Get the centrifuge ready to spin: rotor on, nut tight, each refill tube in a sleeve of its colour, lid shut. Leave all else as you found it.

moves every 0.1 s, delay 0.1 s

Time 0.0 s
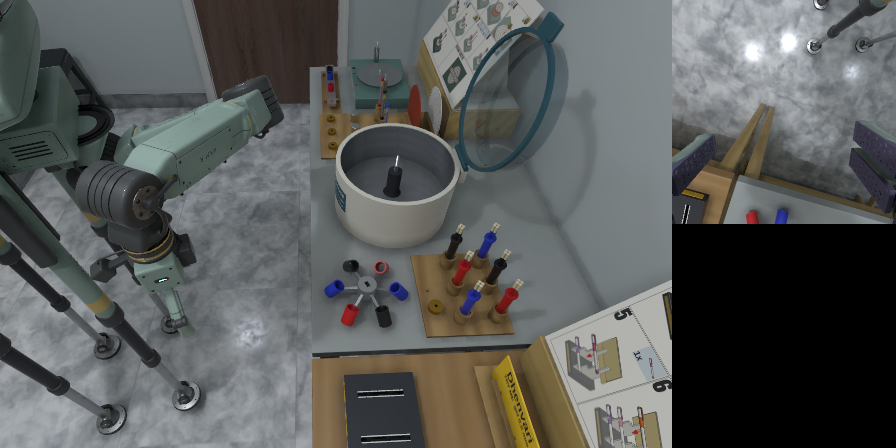C551 R437652329500600500462500592120e460615413

hold
B501498500
B504492500
B508483500
B512475500
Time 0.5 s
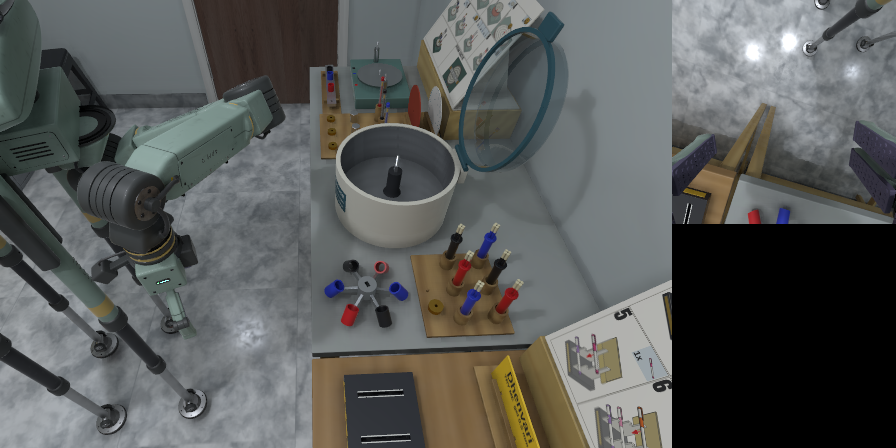C551 R438651328500600500462500592120e461615412

B514469501
B516464501
B518461501
B518462500
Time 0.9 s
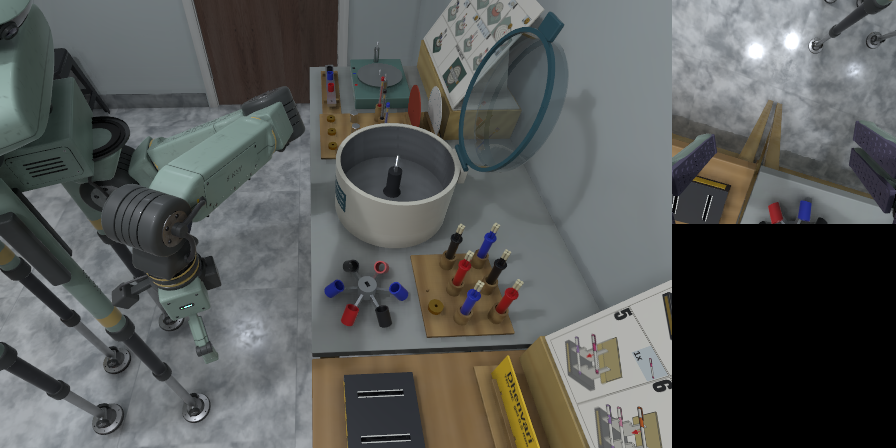C551 R450651318500600500462500592120e471615403

B517464500
B516466501
B513472501
B510479500
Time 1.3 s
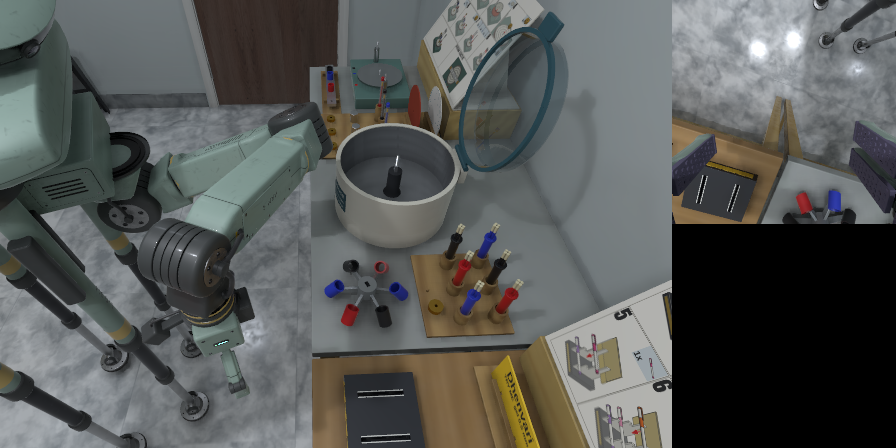C551 R462652306500600500462500592120e484615391

B506488500
hold
hold
hold
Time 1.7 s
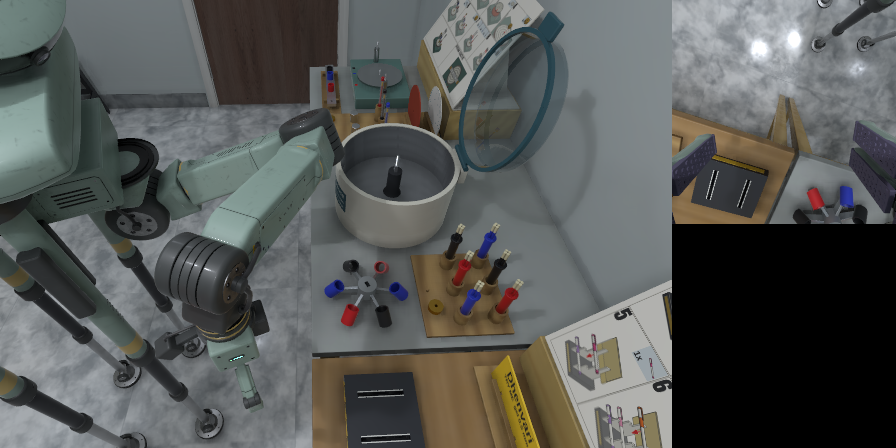C551 R466652303500600500462500592120e489615387

hold
hold
hold
R500499500
R500495500e500495500
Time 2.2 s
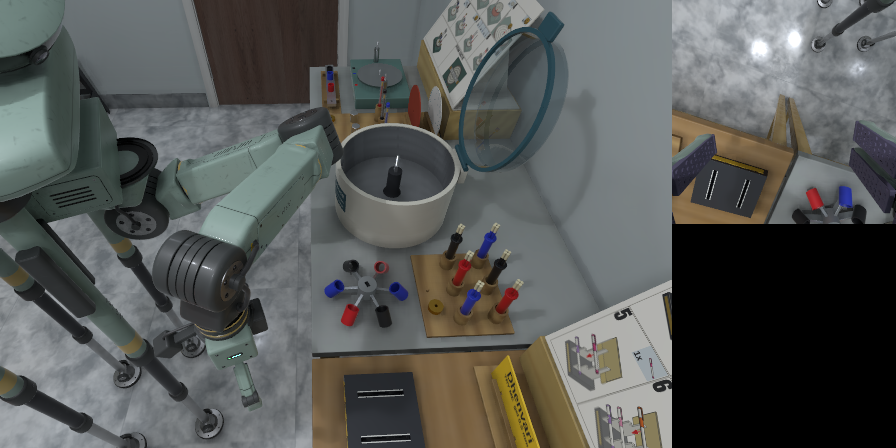C551 R466652303500600500462500592120e489615387

R500487500e500486500
R500478500e500479500
R500474500e499476499
R500475500e499477499
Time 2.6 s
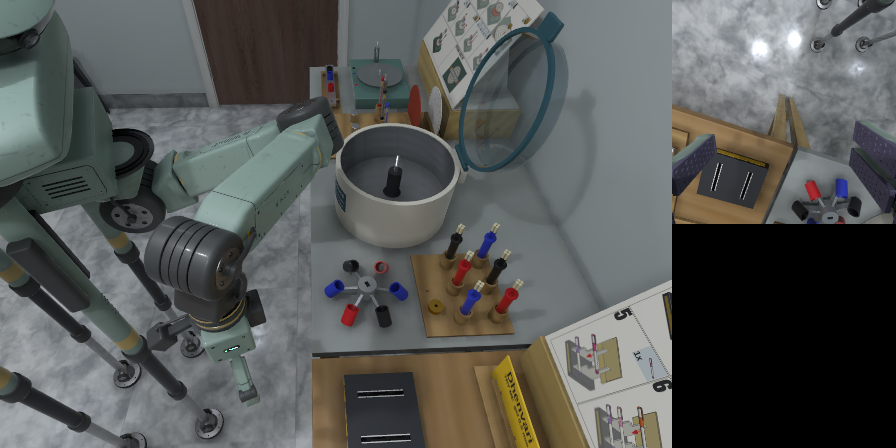C551 R466645303500600500462500592120e489610387

R500478500e500479500
R500478500e500479500
R500481500e500480500
R500487500e501483501
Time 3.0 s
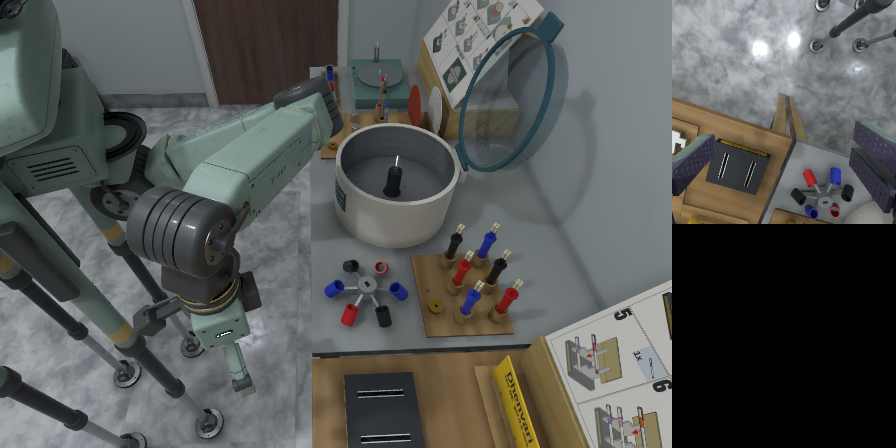C551 R466635303500600500462500592120e488601387

hold
hold
hold
hold
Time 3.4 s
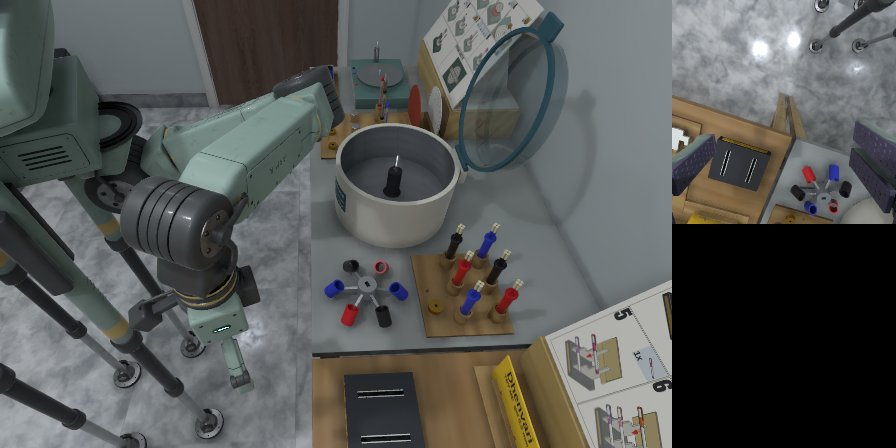C551 R466633303500600500462500592120e489596387

hold
R506503506500500500460
R514507514500499500460
R524512524500499500460
R531516530500498500460e494504541
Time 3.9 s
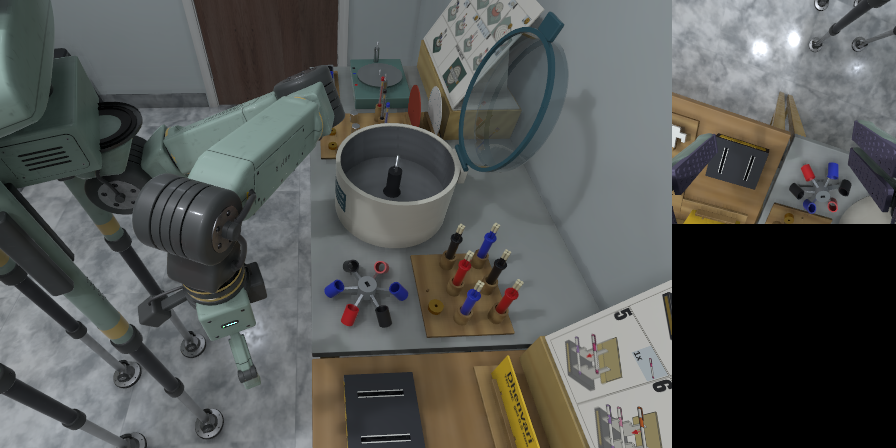C551 R469634306500600500461500592116e489598391

R534519534500498500460e491503545
R533520535500498500460e492511540
R534521534500498500468e489508539
R536522535500498500500e485502538
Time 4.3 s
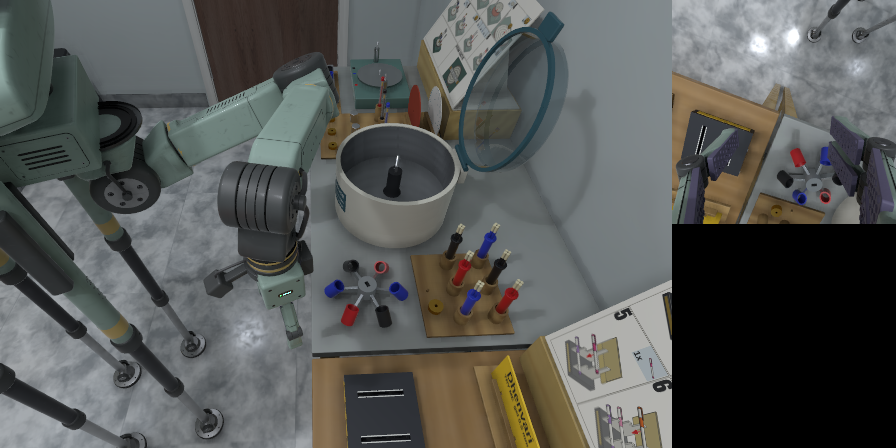C551 R482642320500600500459500591082e486602408

R536521536
R537522535501498500500
R538522534
R537522534500498499500
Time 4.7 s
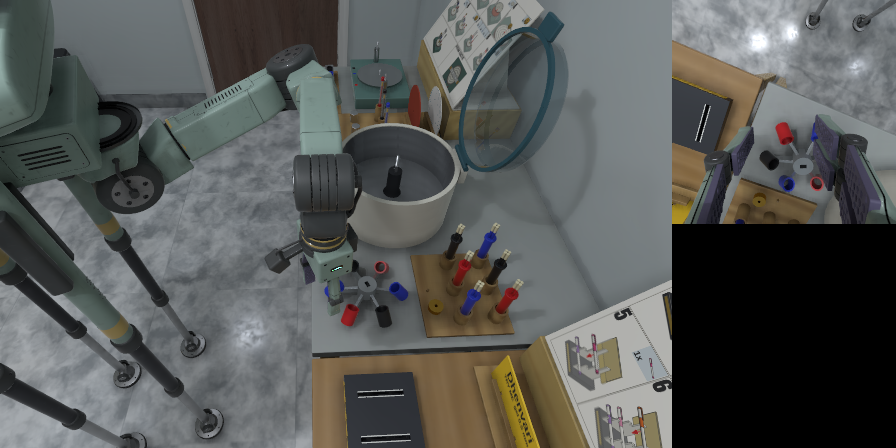C551 R497651335499600500456500590060e481606422

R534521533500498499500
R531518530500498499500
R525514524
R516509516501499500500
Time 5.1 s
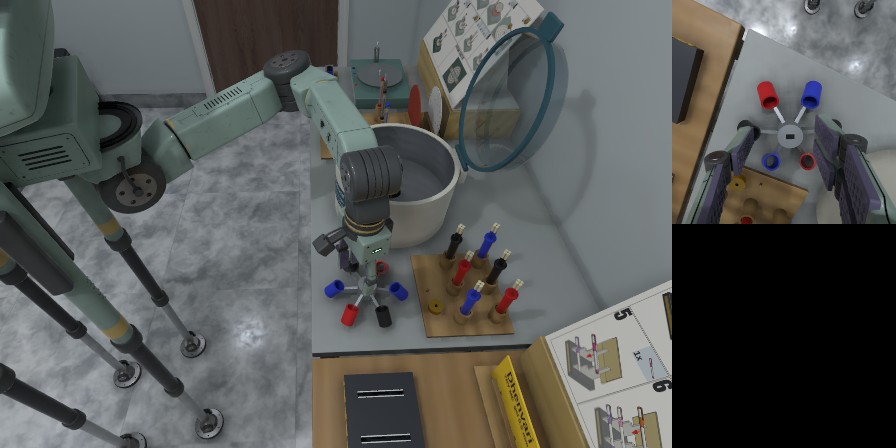C551 R512660349499600499454500589060e477613431

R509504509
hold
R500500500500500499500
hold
